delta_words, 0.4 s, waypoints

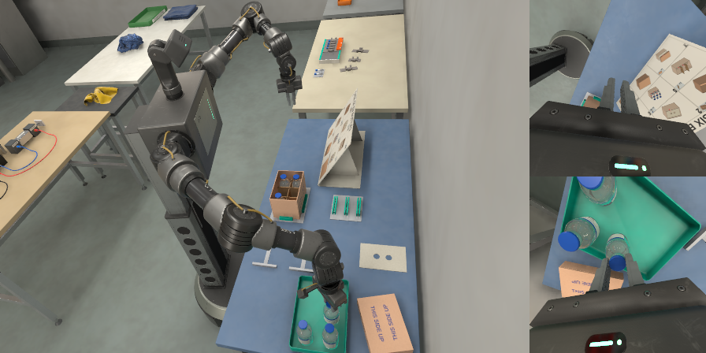R 22 1109 535, 0 100 0, -51 0 86, 27. L -31 925 1444, 0 100 0, 100 0 6, 12. Base. Camera 1222, -12 69 72, 99 17 0

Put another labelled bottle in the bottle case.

R up 6 tipaway 0 close 27 L right 0 B500500500
